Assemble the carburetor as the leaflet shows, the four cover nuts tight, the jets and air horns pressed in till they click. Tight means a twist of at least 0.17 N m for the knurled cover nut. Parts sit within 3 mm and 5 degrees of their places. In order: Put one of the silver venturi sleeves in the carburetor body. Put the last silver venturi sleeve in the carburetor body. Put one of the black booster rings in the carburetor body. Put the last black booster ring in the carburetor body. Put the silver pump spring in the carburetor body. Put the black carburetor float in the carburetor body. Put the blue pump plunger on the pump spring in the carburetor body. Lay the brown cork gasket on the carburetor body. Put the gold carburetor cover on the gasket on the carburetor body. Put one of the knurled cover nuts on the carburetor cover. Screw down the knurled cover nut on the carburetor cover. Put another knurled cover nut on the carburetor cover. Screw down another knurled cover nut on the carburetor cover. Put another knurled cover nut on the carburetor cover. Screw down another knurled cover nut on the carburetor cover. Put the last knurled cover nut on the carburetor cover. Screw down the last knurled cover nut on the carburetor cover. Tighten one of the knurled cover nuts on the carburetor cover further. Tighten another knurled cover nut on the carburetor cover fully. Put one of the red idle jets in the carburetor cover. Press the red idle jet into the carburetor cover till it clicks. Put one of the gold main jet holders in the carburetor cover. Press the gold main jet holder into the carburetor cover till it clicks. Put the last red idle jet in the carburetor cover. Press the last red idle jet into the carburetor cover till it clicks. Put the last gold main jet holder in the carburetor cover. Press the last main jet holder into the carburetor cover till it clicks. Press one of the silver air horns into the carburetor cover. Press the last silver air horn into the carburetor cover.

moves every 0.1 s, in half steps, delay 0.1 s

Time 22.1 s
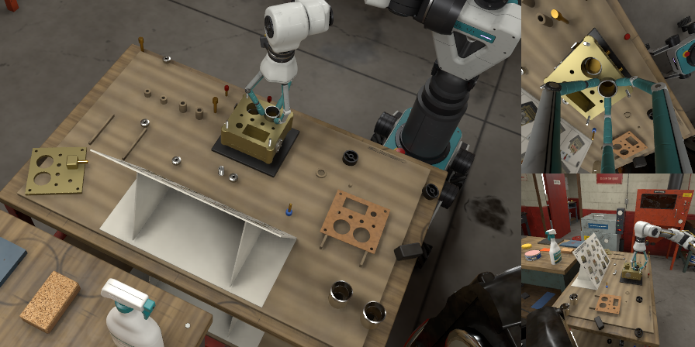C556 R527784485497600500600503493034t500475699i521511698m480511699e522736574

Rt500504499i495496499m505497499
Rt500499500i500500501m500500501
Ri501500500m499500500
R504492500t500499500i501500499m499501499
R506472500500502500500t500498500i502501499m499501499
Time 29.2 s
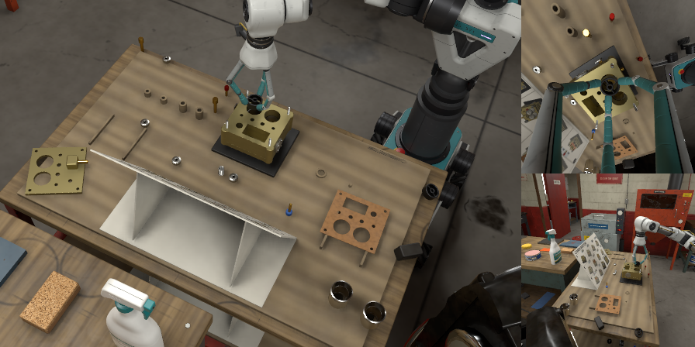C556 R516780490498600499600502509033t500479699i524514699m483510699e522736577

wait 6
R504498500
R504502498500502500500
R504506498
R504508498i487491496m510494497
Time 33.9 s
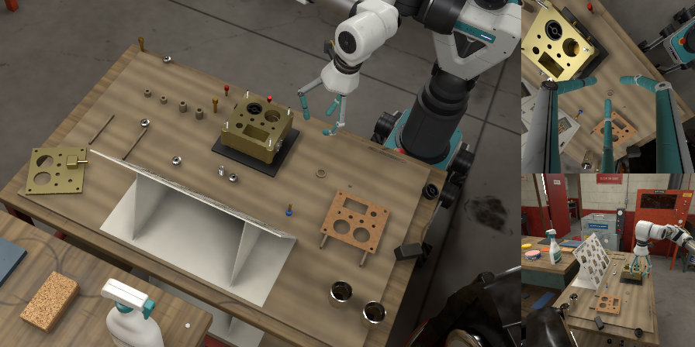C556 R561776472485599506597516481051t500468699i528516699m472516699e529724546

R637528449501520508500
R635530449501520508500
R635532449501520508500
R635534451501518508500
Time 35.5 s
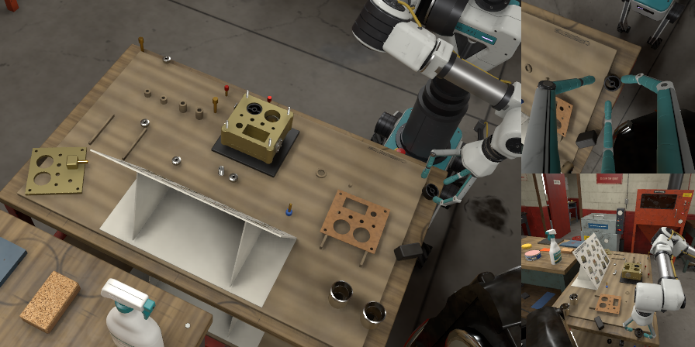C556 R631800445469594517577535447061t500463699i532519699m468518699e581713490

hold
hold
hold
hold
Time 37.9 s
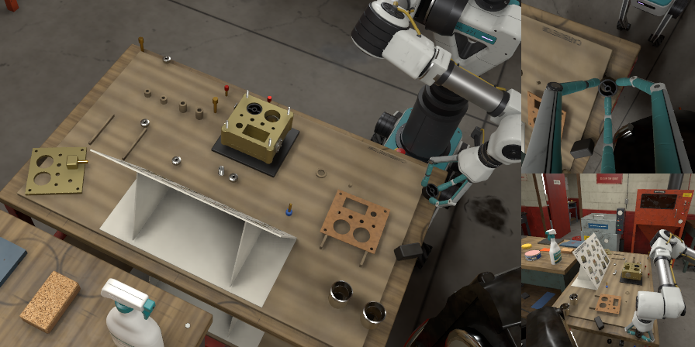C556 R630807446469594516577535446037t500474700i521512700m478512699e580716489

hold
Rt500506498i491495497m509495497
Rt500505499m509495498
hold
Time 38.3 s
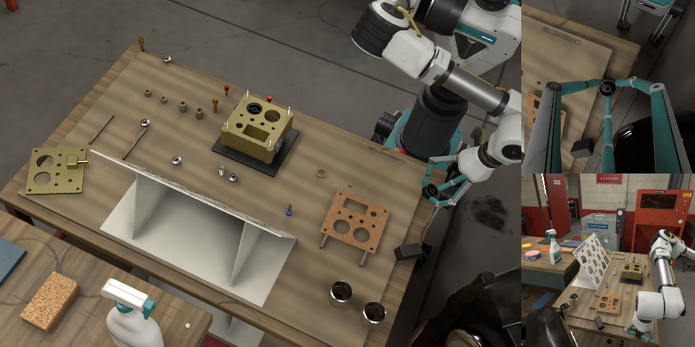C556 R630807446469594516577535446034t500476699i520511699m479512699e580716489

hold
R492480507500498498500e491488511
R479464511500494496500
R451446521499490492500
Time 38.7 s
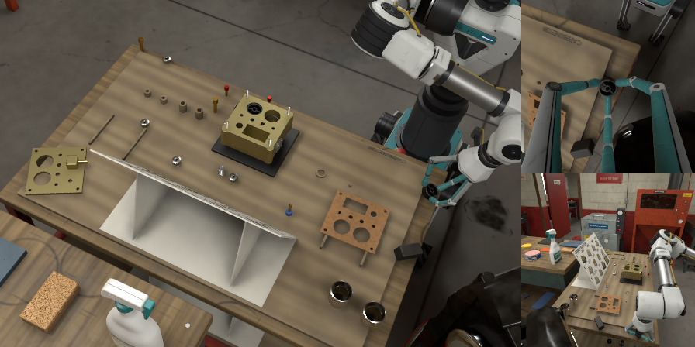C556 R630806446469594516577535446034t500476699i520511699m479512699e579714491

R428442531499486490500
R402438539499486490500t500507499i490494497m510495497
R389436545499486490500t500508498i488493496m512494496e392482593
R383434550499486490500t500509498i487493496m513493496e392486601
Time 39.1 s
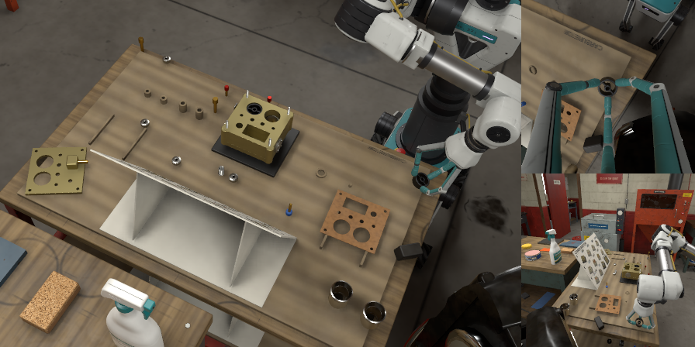C556 R618797451473595513582530452034t500476699i520511699m480512699e564711502

R381436550499486490500e397492607
R381438550499484490500e405498609
R379440550499484490500
R379442548499484492500
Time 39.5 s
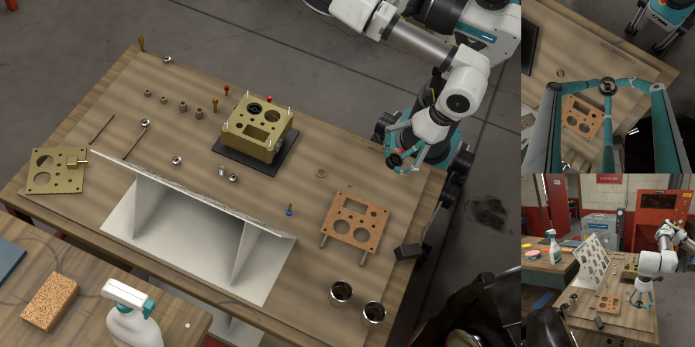C556 R599787459478597510588524458033t500476699i520511699m480512699e548709520

R377446548499484492500
R373448549499486492500e431526611
R371452551499486492500e437530610
R371454551499486492500e445530612
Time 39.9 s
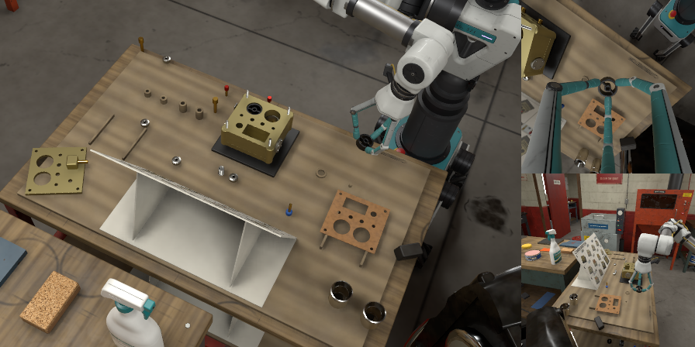C556 R579779466483598508592519466033t500476699i520511699m480512699e536713538

R373456551499484492500e453532607
R373460551497484492500e459538601
R371466551497484492500e464540597
R369474553497484492500e470540592
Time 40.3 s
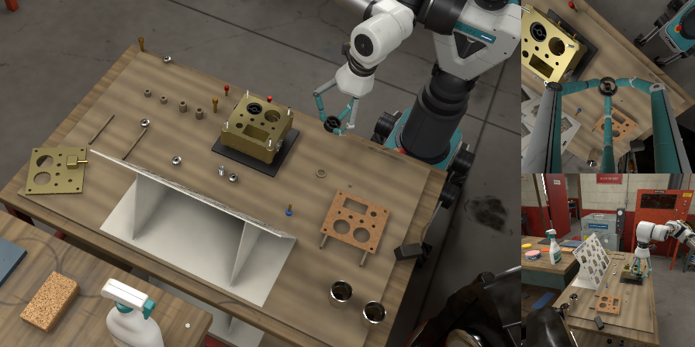C556 R558773473487599505596513474033t500476699i520511699m480512699e529718554

R369482553497484492500
R375496548497484492500
R389510543497486492500
R414528534497486492500
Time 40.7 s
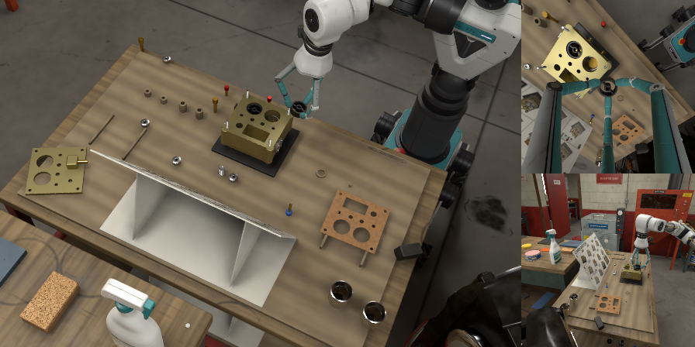C556 R538771481492600502598508482033t500476699i520511699m480512699e525725567

R440538526497486492500
R467540516496486494500
R487538509
R498524504498494498500
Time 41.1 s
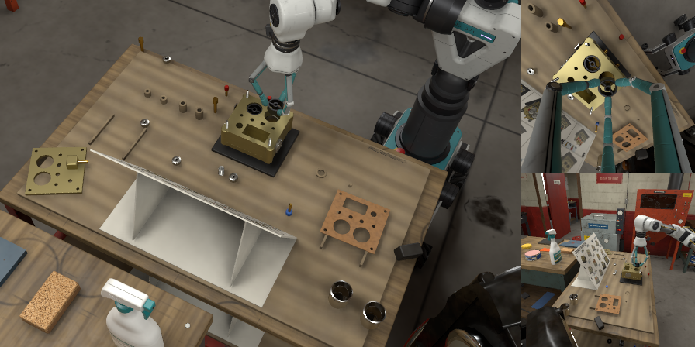C556 R528777485497600500599503490033t500476699i520511699m480512699e523731573

R502512502i486494496m513492496
hold
hold
hold
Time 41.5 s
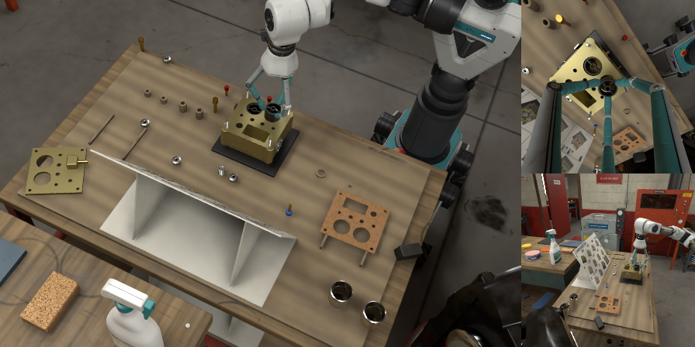C556 R528779485498600500600502491033t500476699i519511699m480511699e523732573

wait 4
R504498502
R502502502498500498500
R502506502
R502510502
R502512502
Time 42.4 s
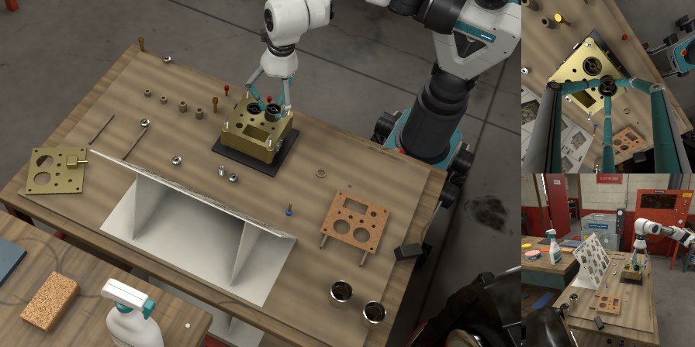C556 R528780486498600499600501491033t500476699i519511699m480511699e523732574

R504512502e498502506
R504512502
R504512500
R504508500
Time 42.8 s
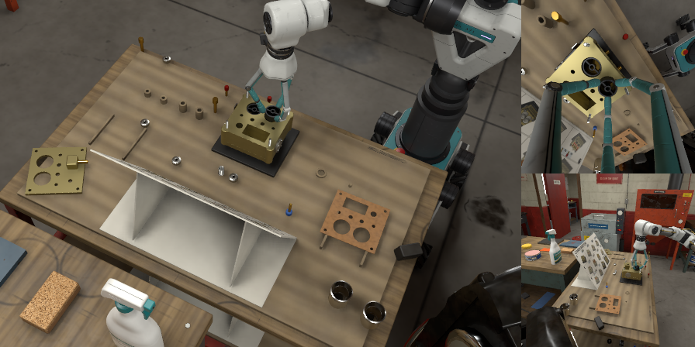C556 R528783486499600499600501491033t500476699i519511699m480511699e523733575

R502504500
hold
hold
Ri488493496
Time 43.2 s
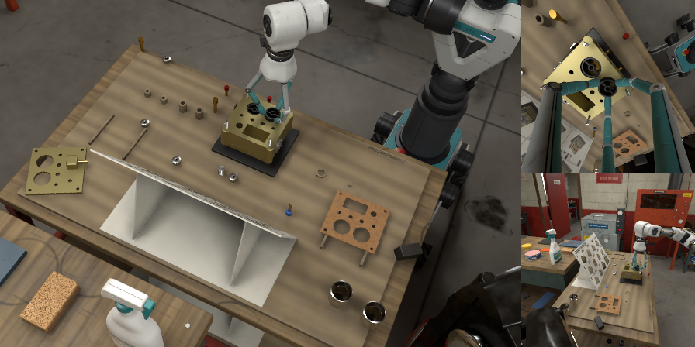C556 R528784485499600499600501491033t500476699i519511699m480511699e523733575

hold
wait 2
Rt500504499i493497498m507496498
Rt500501500i499500500m500500501
Rt500499500i501500500m499500500
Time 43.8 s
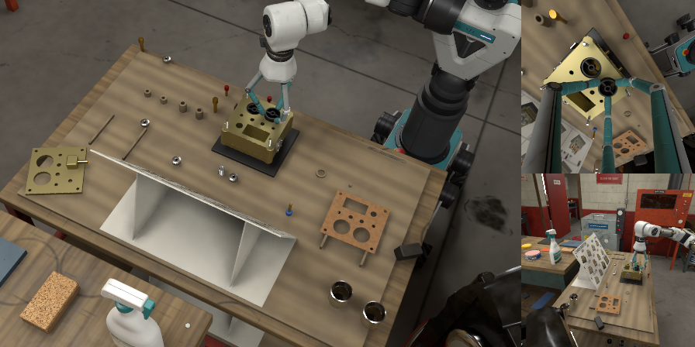C556 R528784485499600499600501491034t500476699i520511699m479512699e523733575

Rt500498500i501501500m499501500
Rt500498500i502501500m499501499
Rt500497500i502501500m498501500
Rt500494500i507504500m495503500
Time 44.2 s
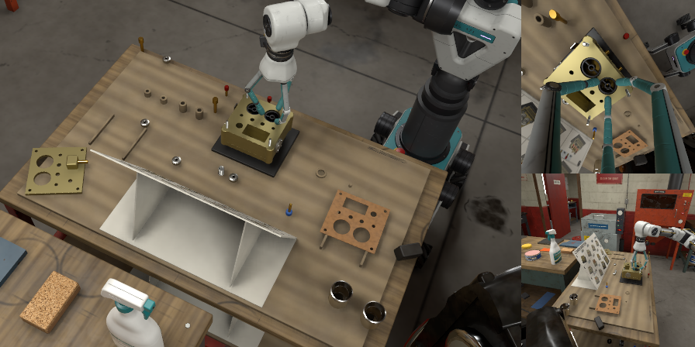C556 R528784485499600499600501491039t500473699i522513699m477513699e523733575

Rm495503500
hold
hold
hold
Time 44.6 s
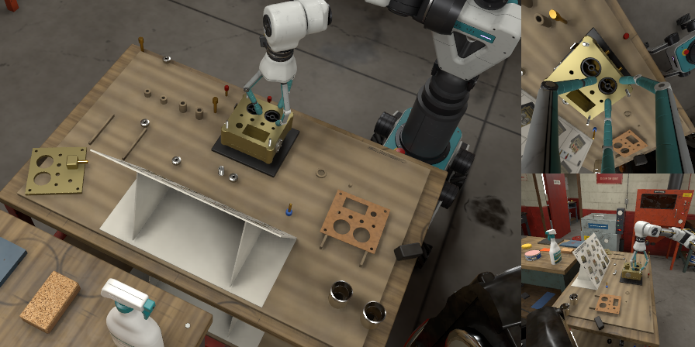C556 R528784485499600499600501491052t500468699i528516699m472516699e523733575

R489486489500510500500
R474474474500520500500t500502500i498499500m502499500
R451466451500530500500t500504500i496498500m504498500
R431466430502534502500t500504500i496497500m504498500
R414472414502538502500t500504500i496497500m504498500e512474403
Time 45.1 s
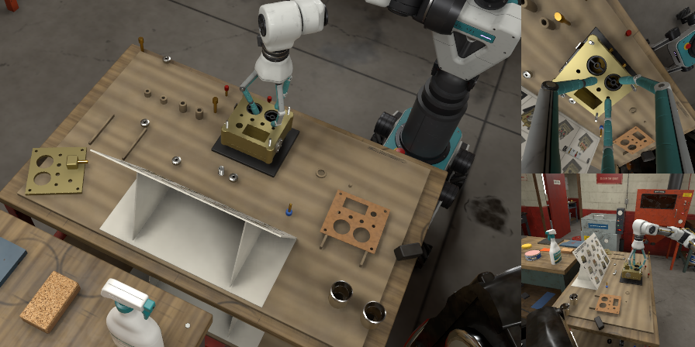C556 R523781481499600499598501481045t500471699i525515699m475514699e523731568

R403484404500540502500t500504500i496498500m503498500e515480391
R399504400500542502500i495497499m505497499e520486384
R403528404500542502500t500501500i499500500m501499500
R420556419500542504500t500502500i497498500m503498500
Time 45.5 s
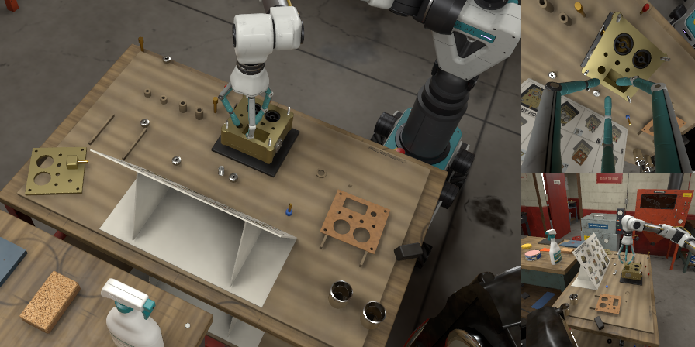C556 R508779466500600501592501460034t500475699i520511699m480512699e526727550

R442576442498540504500t500500501i501501501m499501501
R464584466498540504500
R481580481498540504500
R491566493498534504500e495524492
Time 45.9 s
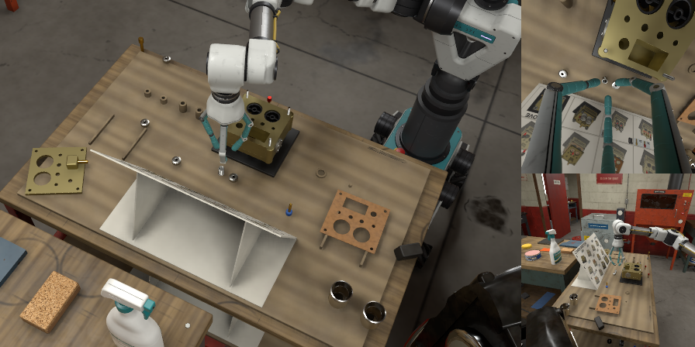C556 R498791456499600501580502441035t500475700i521512700m479512700e527732542

R500552498498526502500e496518500
R502530502e496514498
R504516502
hold
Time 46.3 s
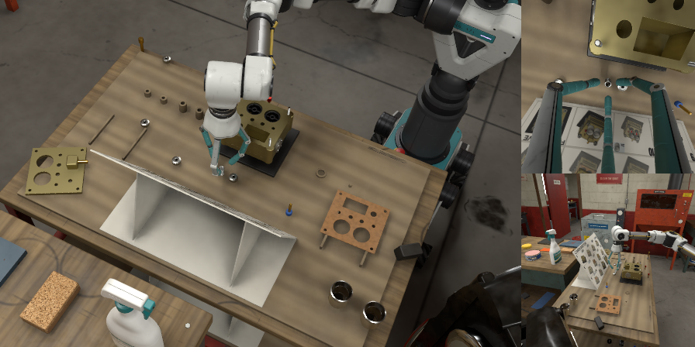C556 R497799455498600501572502430036t500475700i521512700m479512700e527734543

hold
hold
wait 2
R502504500
R502512502t500504500i497498500m503498500
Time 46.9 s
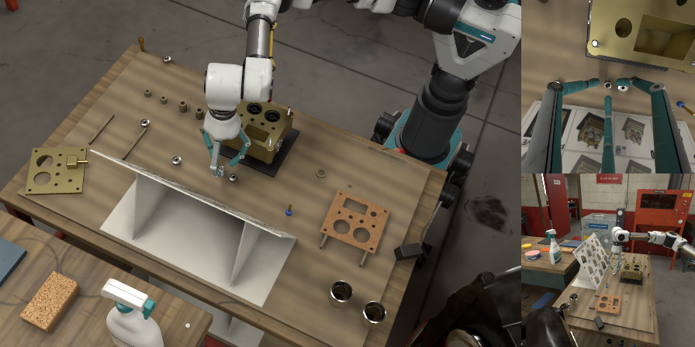C556 R497800455498600501571502430036t500475700i521512700m479512700e526735543

R500520500t500504499i497498499m503498499
R502522500t500508497i491495497m509495497
R502514500t500501500i499500500m501500500
Rt500503499i496498499m503498499
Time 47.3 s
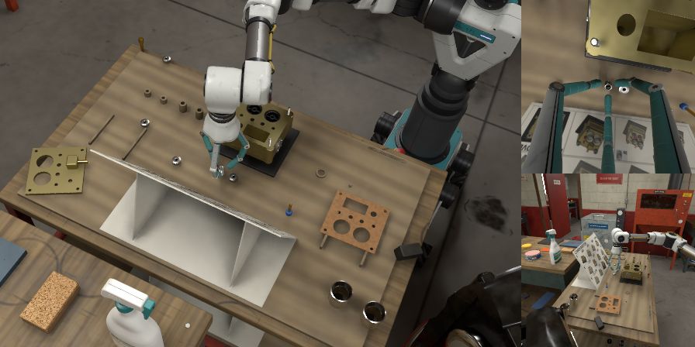C556 R497803455498600501571502430021t500482698i515509698m485509698e526736543

Rt500499501i502501501m498501501
Rt500502500i498498500m502498500
R504498502t500505499i493496498m507496498
Rt500503501i498499501m502499501
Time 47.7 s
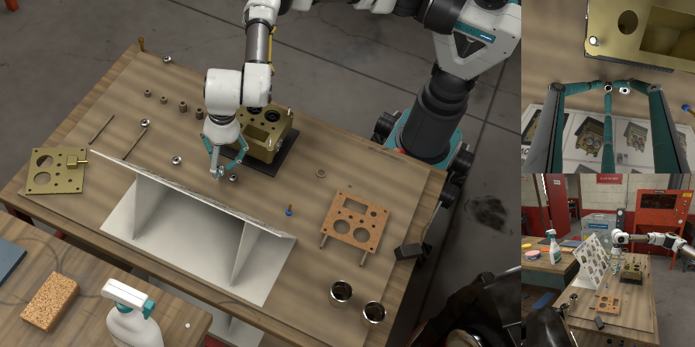C556 R497804455498600501571502430020t500483699i514508699m486508699e526737543

Rt500502501i498499501m501499501
Rt500499501i501500501m499501501
Rt500506498i492495498m508496498
Rt500508497i489494496m511494496
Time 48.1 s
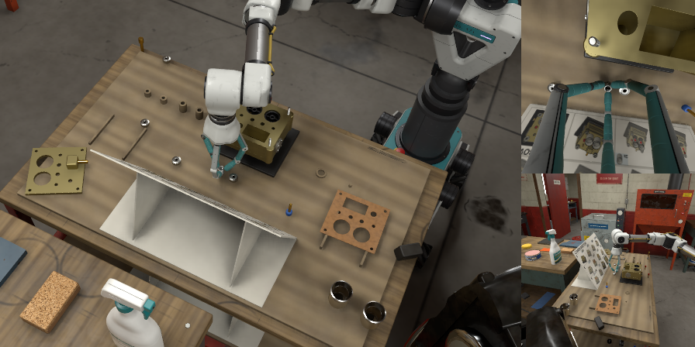C556 R497804455498600501571502430015t500485699i511507699m488507699e526737543

hold
Rt500507498
hold
hold
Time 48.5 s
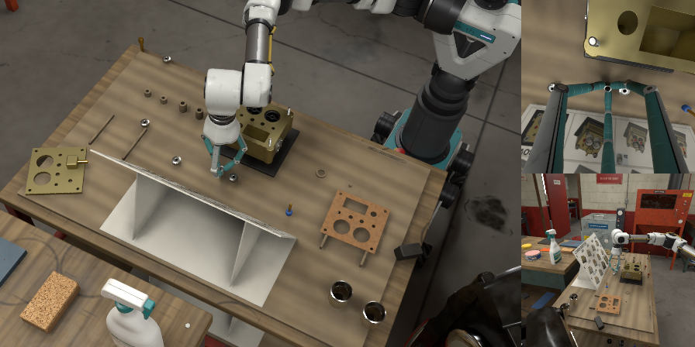C556 R497804455498600501571502430011t500487699i509506699m490506698e526737543

Ri491494497
hold
hold
hold
R504472500506502500500
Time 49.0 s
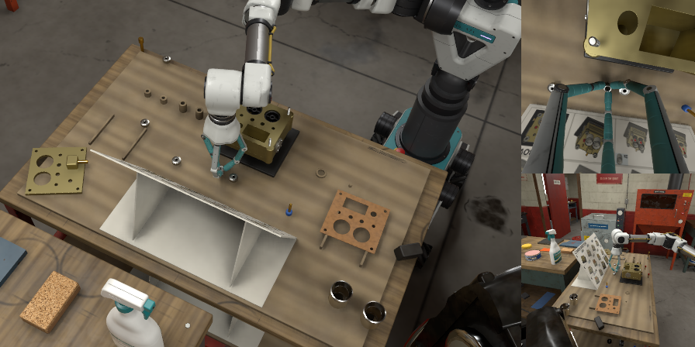C556 R497804455498600501571502430011t500487699i510505699m490506698e526737543

R504448502510506497500
R509416507516510495500
R515398519518512493500e527458450
R522386535519512491500e528448462
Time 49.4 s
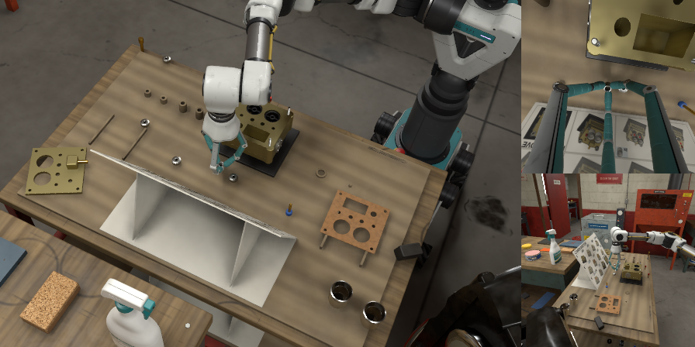C556 R497796456500600506569505428011t500487699i510505699m490506698e529732538

R529384550521512491500e527442478
R536398564522512493500e522434501
R539418572522512493500e517436513
R537454570522512493500i491495496m508494497
